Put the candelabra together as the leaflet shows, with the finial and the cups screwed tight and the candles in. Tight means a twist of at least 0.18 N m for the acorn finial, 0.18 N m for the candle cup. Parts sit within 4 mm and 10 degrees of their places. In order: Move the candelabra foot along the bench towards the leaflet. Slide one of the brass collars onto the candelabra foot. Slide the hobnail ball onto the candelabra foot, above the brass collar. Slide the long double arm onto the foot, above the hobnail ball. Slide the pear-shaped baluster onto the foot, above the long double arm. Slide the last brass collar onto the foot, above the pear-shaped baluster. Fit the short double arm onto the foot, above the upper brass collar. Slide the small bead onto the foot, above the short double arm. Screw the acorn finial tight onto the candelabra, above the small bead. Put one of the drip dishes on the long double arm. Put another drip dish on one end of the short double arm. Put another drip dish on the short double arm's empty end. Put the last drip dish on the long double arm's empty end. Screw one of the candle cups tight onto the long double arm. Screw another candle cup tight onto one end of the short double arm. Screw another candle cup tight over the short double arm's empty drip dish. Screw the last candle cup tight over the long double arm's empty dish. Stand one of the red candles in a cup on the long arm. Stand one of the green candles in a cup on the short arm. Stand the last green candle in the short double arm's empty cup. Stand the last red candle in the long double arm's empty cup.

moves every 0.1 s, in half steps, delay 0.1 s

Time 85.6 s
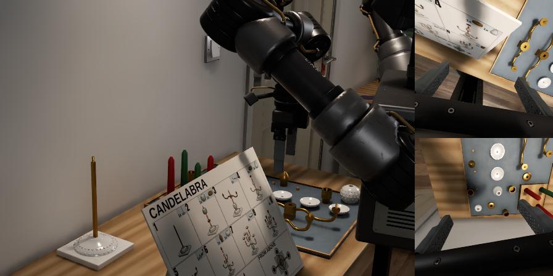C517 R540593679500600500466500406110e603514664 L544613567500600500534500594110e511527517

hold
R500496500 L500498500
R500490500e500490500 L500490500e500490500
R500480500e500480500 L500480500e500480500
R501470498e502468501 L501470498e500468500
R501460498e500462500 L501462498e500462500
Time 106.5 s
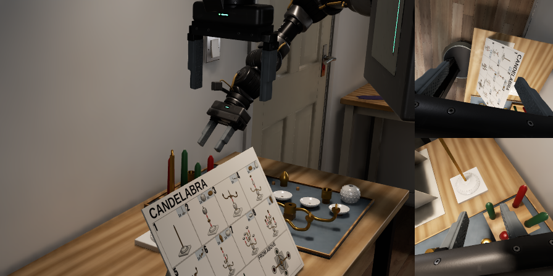C517 R503629635449571451432500573053e574534691 L507551469500600500417500555110e538468417

R524562638500526500500
R516568640500526500500
R507572637500526500500
R500576630500524500500
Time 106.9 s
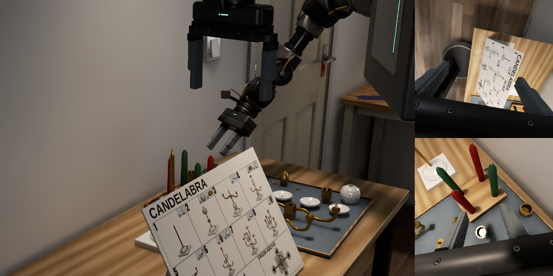C517 R507641663441571461445501584053e583538693 L507551469500600500417500555110e538468417

R492580618501520502500
R489578599501516502500
R489566567
R492548539
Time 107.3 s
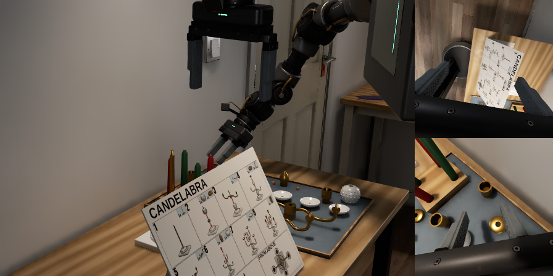C517 R506657685436570468456501590053e579550689 L507551469500600500417500555110e538468417

R494526516
R498510504
hold
R499500498502502499500
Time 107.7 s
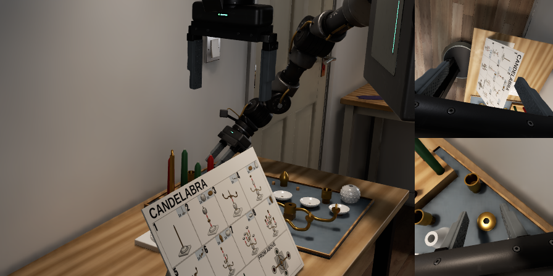C517 R505661689436570469457501590053e577559685 L507551469500600500417500555110e538468417

hold
hold
hold
R503516498
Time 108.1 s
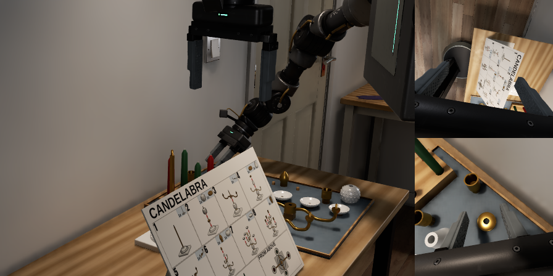C517 R505661689436571470457500590053e577558685 L507551469500600500417500555110e538468417

R504532495
R502540496
R499536498
R500530500
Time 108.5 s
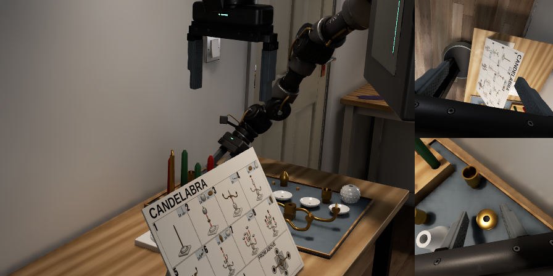C517 R506667688436571470457500590053e576564682 L507551469500600500417500555110e538468417

R501524497
R500514500
hold
hold
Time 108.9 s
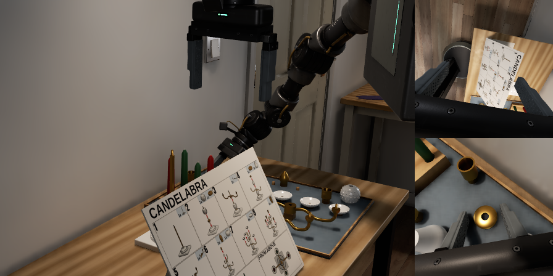C517 R506671688436571470457500590053e575570678 L507551469500600500417500555110e538468417

hold
R500500500500500500473
hold
hold
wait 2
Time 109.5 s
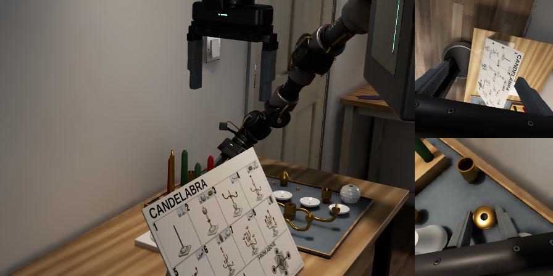C517 R506671688436571470457500590037e575570678 L507551469500600500417500555110e538468417

hold
R500488500
R501470502
R499454503
R501450502
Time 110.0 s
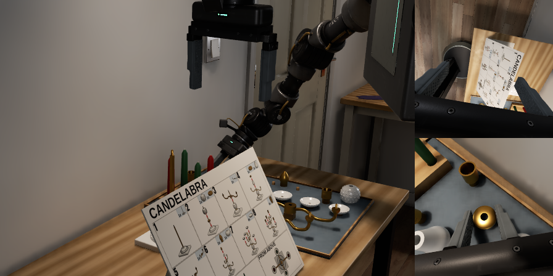C517 R506668688436571470458500591037e576567680 L507551469500600500417501555110e538468417

R500460500
R500478500
hold
R499500498
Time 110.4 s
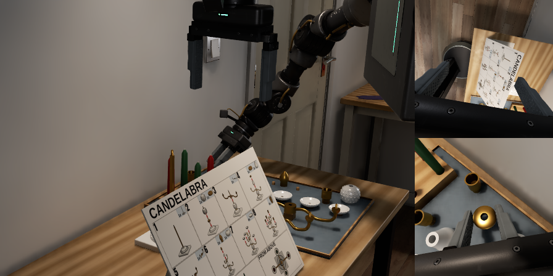C517 R505661688436571470457500590037e577558685 L507551469500600500417500555110e538468418

hold
R501496497
R500474493
R496450483
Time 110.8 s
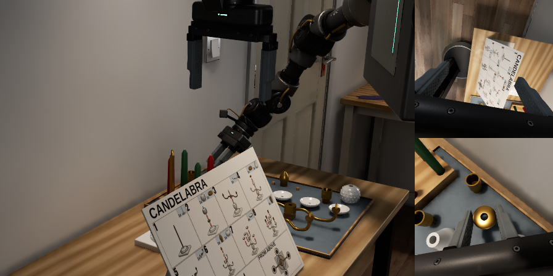C517 R505661688436571470457500590037e577558685 L507551469500600500417501555110e538468417

R491422458
R489406426e525410534
R483402398e528420527
R478410383e515444516
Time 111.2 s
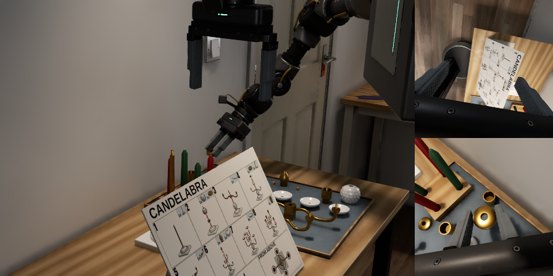C517 R504646678436571470458500591037e581544691 L507551469500600499417501555110e538468418

R473420372e503462508
R470428368e487474502
R469434367
R470434368
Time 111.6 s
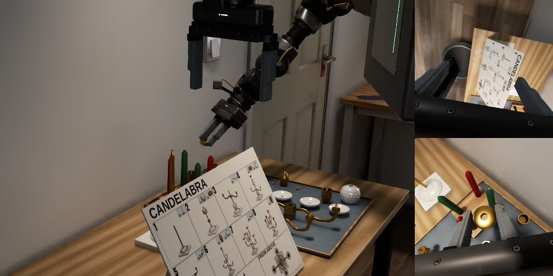C517 R498630653436571470458500591037e582535693 L507551469500600500417501555110e538468418

R472436367
R470434361
R469440362e415496470
R470444364e400492458
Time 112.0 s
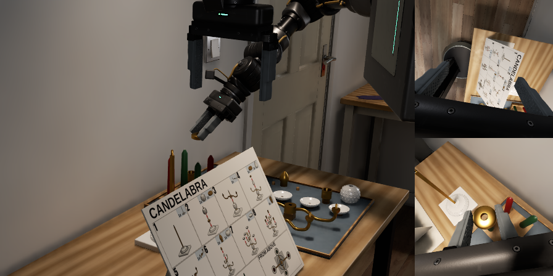C517 R493617626436571470458500591037e572534690 L507551469500600499417500555110e538468418

R469450370e392488449
R472458382e396490441
R479474411e418492449
R487488441e445496460
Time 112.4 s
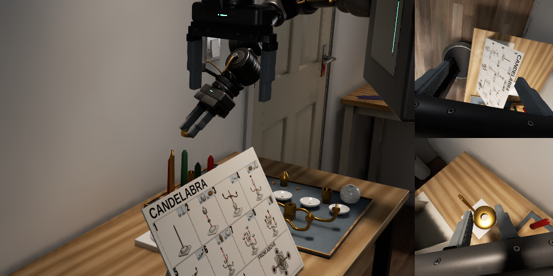C517 R487608601436571470457500590037e552532681 L507551469500600500417501555110e538468418

R494498473e472498480
Re491500494
hold
hold
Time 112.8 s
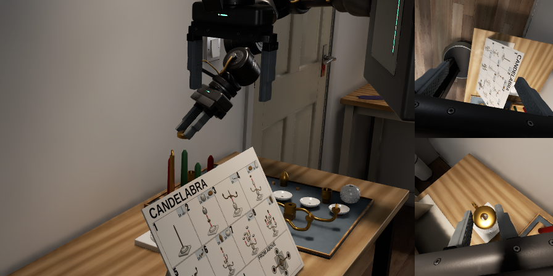C517 R485607595436571470457500590037e544532675 L507551469500600500417500555110e538468418

hold
R488502482
R475504466
R466510453
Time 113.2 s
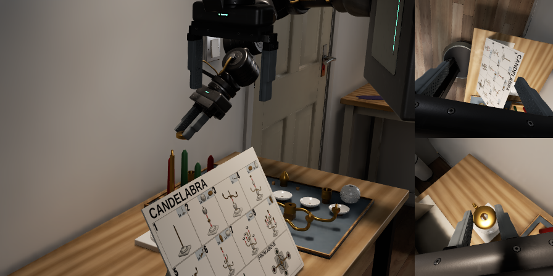C517 R484607594436571470457500590037e544532675 L507551469500600500417500555110e538468417

R465516454
R476520468
R489524483
R499528498e498520494
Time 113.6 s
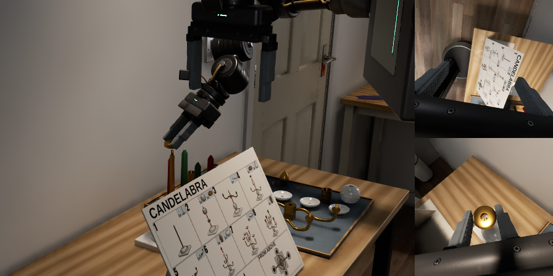C517 R478611586436571470457500591037e535534667 L507551469500600500417501555110e538468417

R503534501e501522497
R502544503e504530495
R500558500e507542496
R500570500e506548491
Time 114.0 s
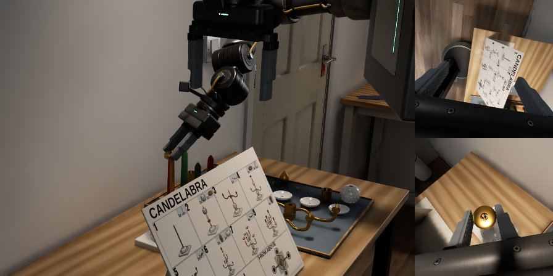C517 R478619586436571470457500590037e535539665 L507551469500600500417500555110e538468417

R499578498e504554485
R499580498e504554481
R499580498e504554478
R500582500e503552476
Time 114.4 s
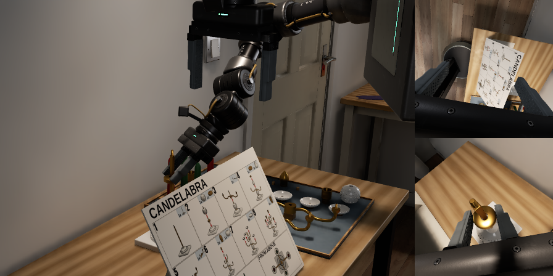C517 R478634586436571470457500590037e536549662 L507551469500600500417500555110e538468417

R502580499
R502578499
R500576500
R500570500
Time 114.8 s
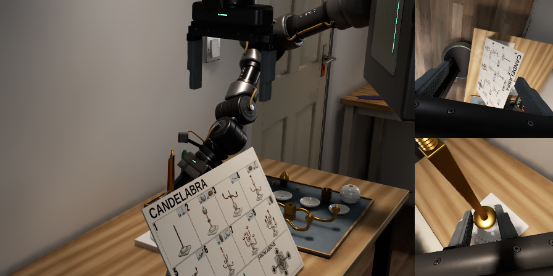C517 R478651586436571470457500590037e537560657 L507551469500600500417500555110e538468417

R502560499
R502546499
R502532499
hold
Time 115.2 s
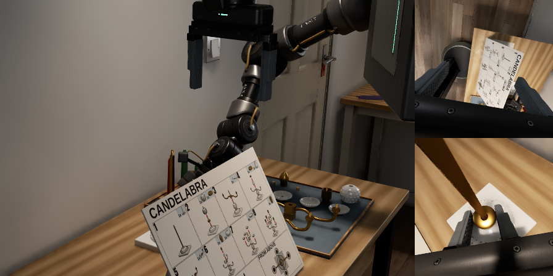C517 R478662586436571470457500590037e538568652 L507551469500600500417500555110e538468417

hold
hold
R500500500500500500516
hold
hold
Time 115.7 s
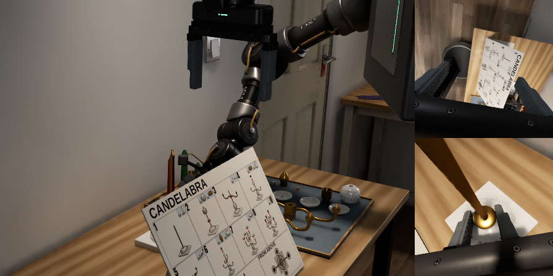C517 R478663586436571470457500590041e539569651 L507551469500600500417500555110e538468417

hold
R504498502
R518488509
R535478517
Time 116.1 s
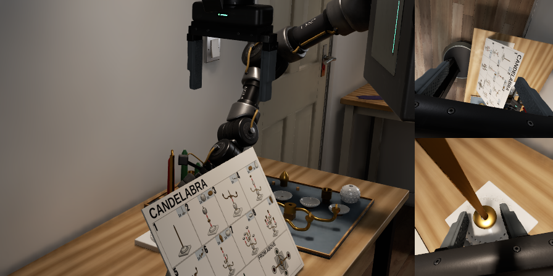C517 R479663586436571470457500590053e539569652 L507551469500600500417500555110e538468417

R554466531500504500500e524478547
R568462541501514497504e531476554
R590458556503542486500e538480554
R606460562507564474510e536486543
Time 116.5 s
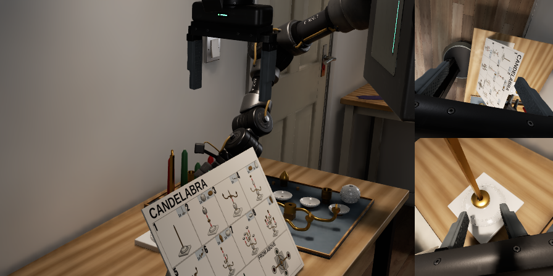C517 R490656593435572475464500593053e543565660 L507551469500600500417501555110e538468417

R589468551506562472500
R559480535502548477500
R540488524498536479500
R540492524498534479500e486510483
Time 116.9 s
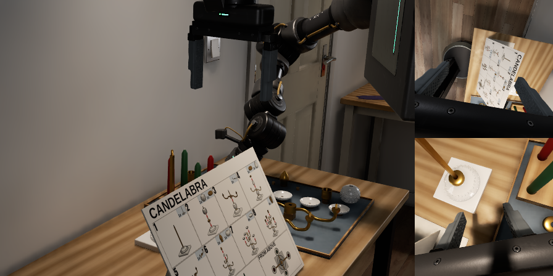C517 R506650602444583499501502600063e549564666 L507551469500600500417500555110e538468417

R539492527500534478500e468508466
R542490527499538477505e459508456
R553490532494548473500e465504461
R563492537491558468500e461480473
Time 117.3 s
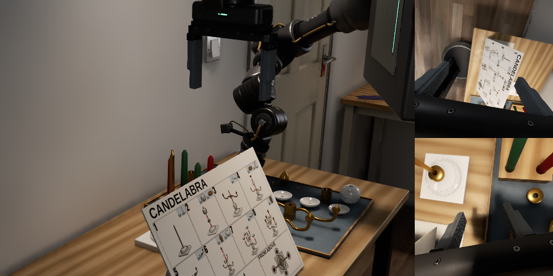C517 R515648606458590509525502597063e545565662 L507551469500600500417500555110e538468417

R573490541488566464507e460452490
R588488545481580464500e469422515
R601488548477594469500e497422543
R606486552478606478500e531444561
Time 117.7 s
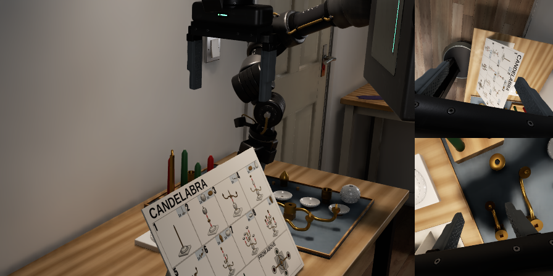C517 R530646614484598512568502574070e539557661 L507551469500600500417501555110e538468417

R604488551487608487500e550474558
R605490553502610496500e525486531
R600494554518604498500e484490491
R592496552529594497500e442488452
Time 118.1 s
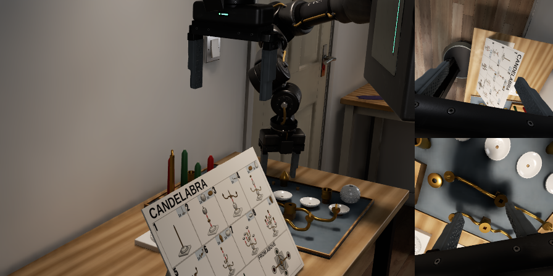C517 R551644625499599512600500509070e546550672 L507551470500600499417500555110e538468417

R586498551538586492500e424492433
R591498555544586483500e440504434
R605500557547590474500e473516463
R619504560546592465500
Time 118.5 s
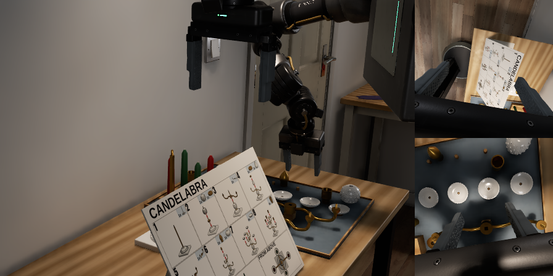C517 R569643635519593532586499449070e535549662 L507551469500600500417501555110e538468417

R626508560540592459500
R626514556527588461500
R617520550516578470500
R589522537508552483500
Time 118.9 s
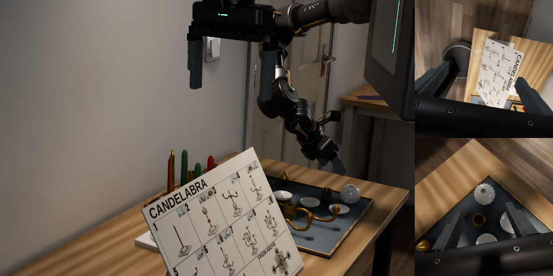C517 R594645646561575527541500409070e543552668 L507551469500600500417500555110e538468417

R557522525e561512538
R525514512499504498500e535512517
hold
hold
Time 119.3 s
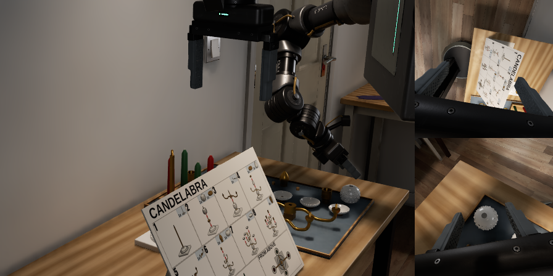C517 R604649651568571518525500403070e557554677 L507551469500600500417500555110e538468417

R499500498500500500500
hold
R504502502500494500500
R509508506500478500500
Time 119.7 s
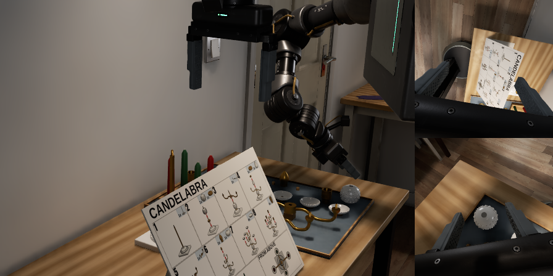C517 R604649651568571518525500403070e557554678 L507551469500600500417501555110e538468417

R514516510500460500500
R516522513500446500500
R513532513500448500500
R507548507500468500500
